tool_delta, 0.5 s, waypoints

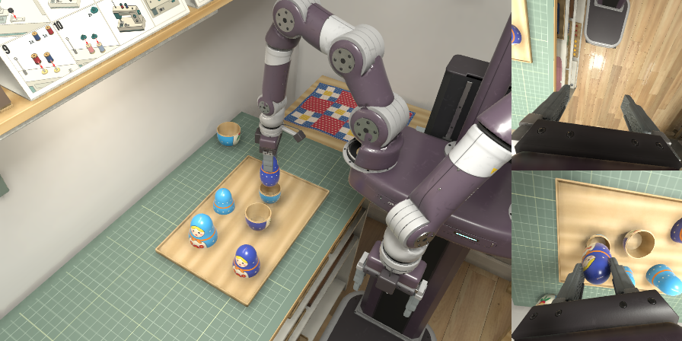R 48 906 978, 1 100 0, -25 0 -97, 47. L 256 772 446, 0 100 0, 84 0 -55, 94. Base. Camera 1071, 0 69 72, 100 0 0

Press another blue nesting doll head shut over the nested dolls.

R504505517500500488490 L500500500 B500500500
